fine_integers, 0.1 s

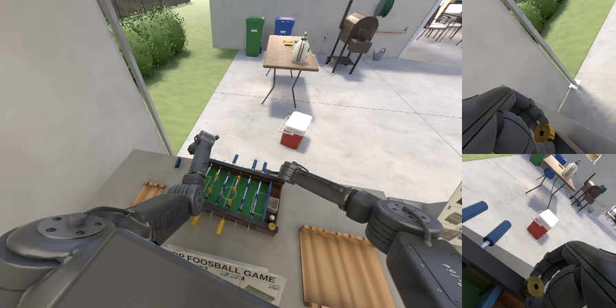R 603 -47 101, -1 0 -100, 100 -6 -1, 17, tips 11 24 104, 20 54 105, 5 53 105, -8 34 50, -18 33 45. L 589 404 103, 0 0 -100, -28 -96 0, 18, tips 12 -23 104, 20 -55 105, 5 -53 105, -8 -34 50, -18 -33 45. Base. Camera 128 28 748, 62 24 -75, 36 -93 0
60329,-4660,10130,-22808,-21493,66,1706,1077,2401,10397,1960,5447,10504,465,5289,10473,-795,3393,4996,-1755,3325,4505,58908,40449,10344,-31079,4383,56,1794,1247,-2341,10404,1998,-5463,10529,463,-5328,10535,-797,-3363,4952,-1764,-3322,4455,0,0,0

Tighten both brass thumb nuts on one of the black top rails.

60309,-4562,10253,-28220,-13793,93,195,1562,3802,9970,1826,4599,10229,449,4673,10223,-797,3393,4854,-1747,3309,4364,58911,40442,10338,-30837,5869,65,306,1341,-3698,10003,1889,-4639,10315,463,-4523,10229,-799,-3466,4809,-1752,-3392,4353,2,1,0
